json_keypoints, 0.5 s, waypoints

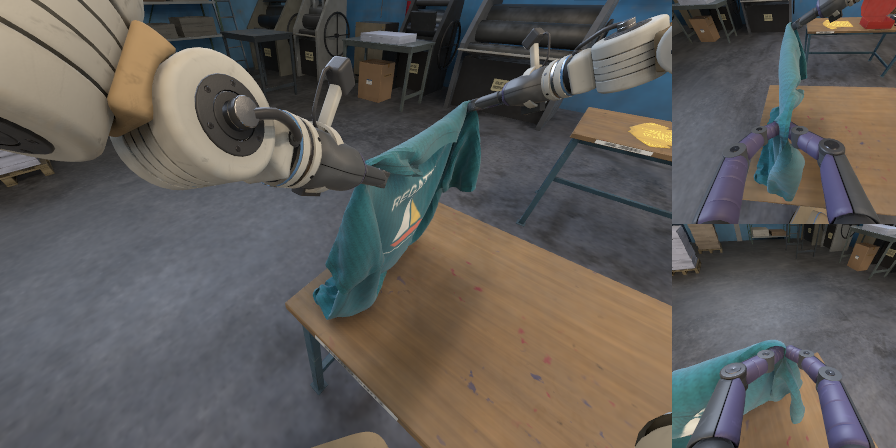R 583 -453 479, 85 16 -51, 19 -98 0, 0, tips 0 -8 147, 0 7 149. L 384 -138 478, 53 -67 -51, -79 -62 0, 0, tips 0 5 147, 0 -9 148. Base. Head -14 42. Camera 98 -24 657, 72 -18 -67, -24 -97 0
{"right": {"points": [481.3, -472.4, 539.9, 581.2, -443.2, 479.2, 584.9, -462.9, 479.2], "thumb": [0.0, -7.7, 146.6], "index": [0.0, 7.5, 148.6]}, "left": {"points": [320.2, -57.8, 540.1, 376.3, -144.6, 478.4, 392.0, -132.2, 478.5], "thumb": [0.0, 5.3, 146.7], "index": [0.0, -9.5, 147.8]}, "base": [0.0, 0.0, 0.000], "head": [-0.245, 0.731]}

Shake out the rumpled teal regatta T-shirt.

{"right": {"points": [482.7, -471.1, 539.8, 582.6, -442.0, 479.2, 586.3, -461.6, 479.2], "thumb": [0.0, 18.9, 130.7], "index": [0.0, -33.4, 120.7]}, "left": {"points": [321.5, -56.4, 539.9, 377.6, -143.3, 478.2, 393.3, -130.9, 478.3], "thumb": [0.0, -21.4, 130.4], "index": [0.0, 29.1, 122.2]}, "base": [-17.1, -10.9, 0.001]}
